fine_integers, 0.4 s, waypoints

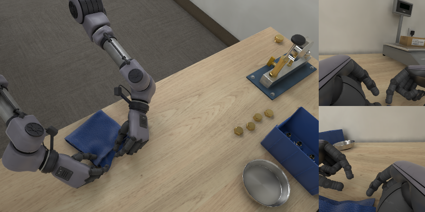R 573 -62 24, 0 70 -72, 99 7 7, 24, tips 16 18 124, 23 71 126, 5 43 74, -11 40 66, -27 37 59. L 588 1 58, 1 -73 -68, -94 23 -26, 3, tips 15 -34 124, 22 -60 126, 5 -44 74, -11 -40 66, -27 -38 60. Base. Camera 857 -160 757, -37 44 -82, 67 74 10
57267,-6236,2418,-16902,-18747,-7603,2418,1643,1787,12368,2262,7089,12559,500,4320,7422,-1126,3958,6624,-2698,3728,5907,58779,82,5759,14555,-20702,9054,295,1497,-3370,12402,2155,-5962,12554,500,-4368,7415,-1131,-4015,6622,-2707,-3775,5963,0,0,0

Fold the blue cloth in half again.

57769,-6148,2400,-16912,-18760,-7613,2335,1296,1905,12473,2266,7033,12555,500,4322,7435,-1149,3984,6578,-2661,3715,5838,58387,876,6170,14539,-20695,9065,311,1462,-3276,12486,2121,-5971,12553,500,-4405,7397,-1133,-4014,6632,-2714,-3706,5941,-6,11,0
